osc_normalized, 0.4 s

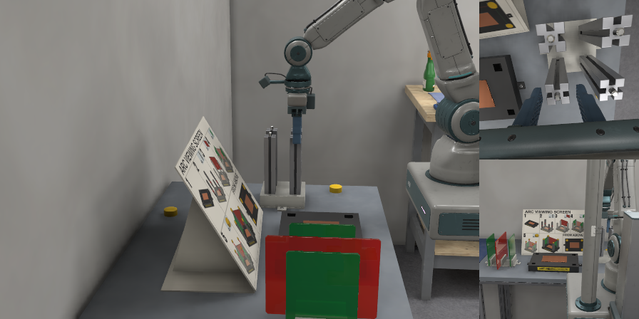R 486 13 195, 0 0 -100, -4 -100 0, 46. Base. Camera 495 1586 619, 9 -95 -30, -100 -9 -2

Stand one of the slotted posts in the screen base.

[0.011, -0.001, -0.162, 0.000, 0.000, 0.000, 0.16, 0.000, 0.000, 0.000]
